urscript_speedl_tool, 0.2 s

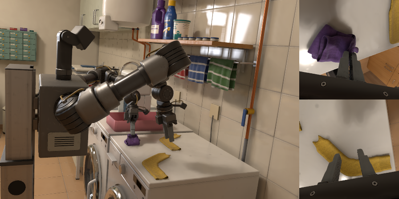R 121 393 1248, 24 97 9, 37 0 -93, 36. L -51 467 1501, 10 84 -54, 17 -55 -82, 4. Base. Camera 1375, 2 18 98, 100 -8 0

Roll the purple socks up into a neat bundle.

speedl(in_tool([0.000, 0.000, 0.000, 0.00, 0.00, 0.00]), a=5) # right
rq_move(172) # right
speedl(in_tool([-0.001, -0.050, 0.006, -0.25, -0.04, 0.11]), a=5) # left
rq_move(242) # left
set_base([0.000, 0.000, 0.00])
